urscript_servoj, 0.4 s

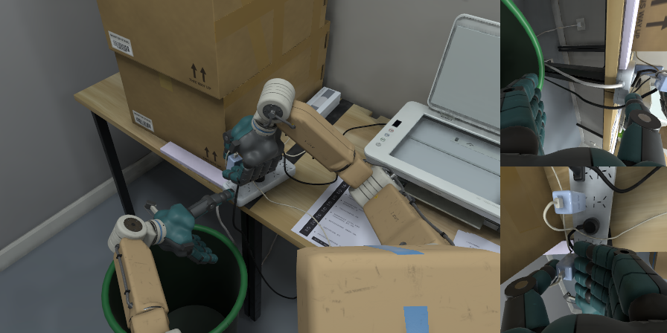R joints 47 54 104 -120 113 39, 607 -371 856, 34 6 -94, -92 21 -32, 23, tips 0 -55 181, 43 -6 174, 14 -6 174, -14 -6 174, -43 -6 174. L joints 73 -10 30 62 -75 98, 626 -271 712, -16 -84 -51, -9 -51 86, 156, tips 0 95 181, 43 -93 183, 14 -93 183, -14 -93 183, -43 -93 183. Torso joints 285. Camera 67 213 1632, 47 -54 -69, -76 -65 -1
servoj([0.8119, 0.9343, 1.8234, -2.0952, 1.9781, 0.6812]) # right
rq_move(217) # right
set_thumb([0.000, -0.055, 0.181]) # right
set_index([0.043, -0.006, 0.174]) # right
set_middle([0.014, -0.006, 0.174]) # right
set_ring([-0.014, -0.006, 0.174]) # right
set_little([-0.043, -0.006, 0.174]) # right
servoj([1.2672, -0.1786, 0.5217, 1.0842, -1.3175, 1.7160]) # left
rq_move(0) # left
set_thumb([0.000, 0.095, 0.181]) # left
set_index([0.043, -0.093, 0.183]) # left
set_middle([0.014, -0.093, 0.183]) # left
set_ring([-0.014, -0.093, 0.183]) # left
set_little([-0.043, -0.093, 0.183]) # left
set_torso([0.285])

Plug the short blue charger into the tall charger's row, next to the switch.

servoj([0.7888, 0.9116, 1.8105, -2.1357, 1.9893, 0.6485]) # right
rq_move(241) # right
set_thumb([0.000, -0.030, 0.179]) # right
set_index([0.043, -0.017, 0.167]) # right
set_middle([0.014, -0.017, 0.167]) # right
set_ring([-0.014, -0.017, 0.167]) # right
set_little([-0.043, -0.017, 0.167]) # right
servoj([1.2663, -0.1866, 0.5329, 1.0761, -1.3254, 1.7244]) # left
